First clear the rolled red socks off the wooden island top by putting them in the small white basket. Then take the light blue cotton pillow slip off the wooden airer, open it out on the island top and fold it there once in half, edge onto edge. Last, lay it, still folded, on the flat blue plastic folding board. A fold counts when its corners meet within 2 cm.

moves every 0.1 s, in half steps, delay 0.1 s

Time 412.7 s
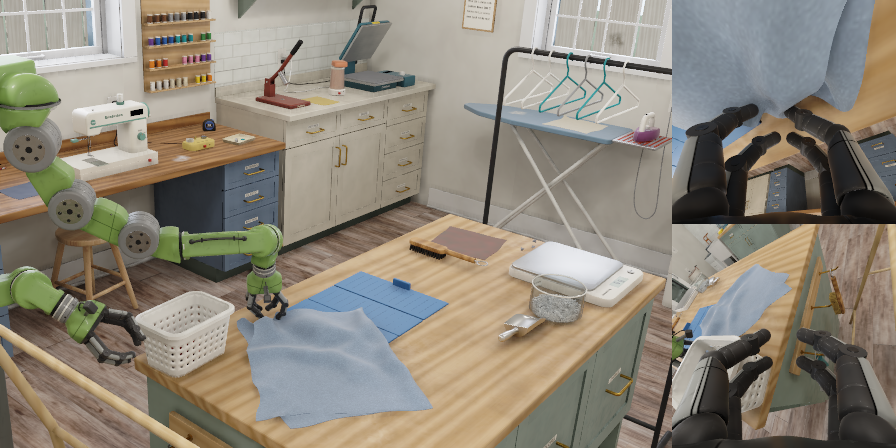C521 R398721625585553499468549419028t519478646i518522647m482522647r482478647e269685612 L463750726499596529401503486027t518506647i518463647m482490647r482510647e387684696

Lm500505500r500495500
Lm500506500r500494500
Lm500506499r500494499
Lt501492496i500511498m500512494r500488494
Lt501480488i500531491m500530481r500470481
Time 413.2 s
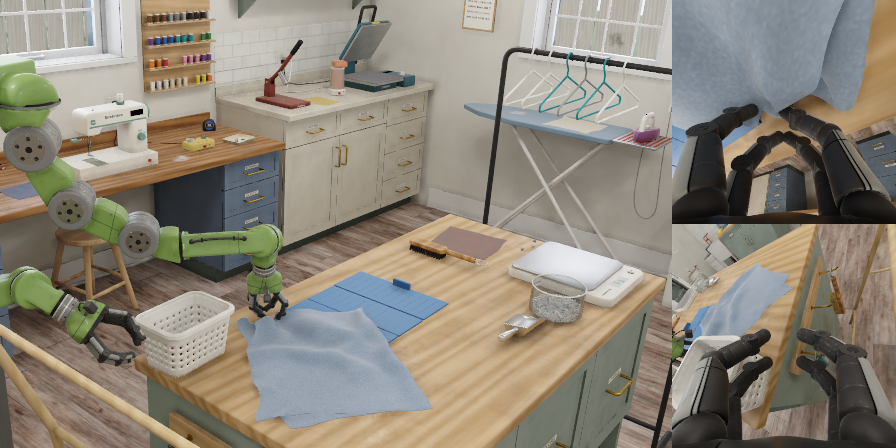C521 R398721625585553499468549419028t519478646i518522647m482522647r482478647e269685612 L463750726499596529401503486020t518500647i518464646m482494648r482506648e387684696

Lt500471479i500547481m500542466r500458466
Lt500476480i500543479m500545462r500455462
Lt499478482
Li500539481
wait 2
L496492501
L496484501
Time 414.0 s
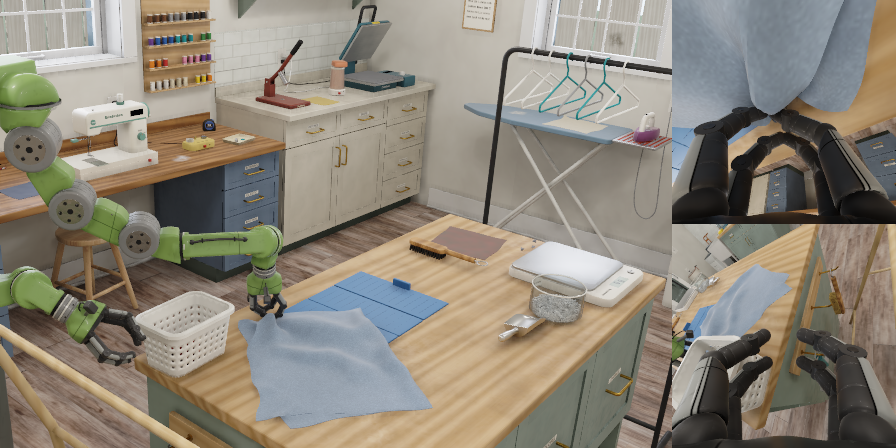C521 R398721625585553499468549419028t519478646i518522647m482522647r482478647e269685612 L462750726498596529401502486000t519491642i518475644m482496647r482505647e387684696

L498472501
L498464499
L498460499
L496464499
L498468501
